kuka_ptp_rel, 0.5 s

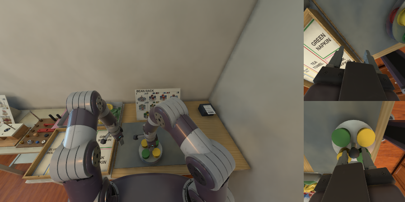R joints -33 24 38 99 0 20 109, 348 1 130, 0 0 -100, -97 -25 0, 44. L joints 6 27 29 107 0 17 -49, 393 225 132, 0 0 -100, -69 -73 0, 64. Torso joints 803. Base. Camera 25 -1 864, 72 -2 -69, -3 -100 0

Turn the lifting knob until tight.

R: PTP_REL {A1 -0.08, A2 -0.06, A3 0.05, A4 0.23, A5 -0.49, A6 -0.36, A7 -58.80}
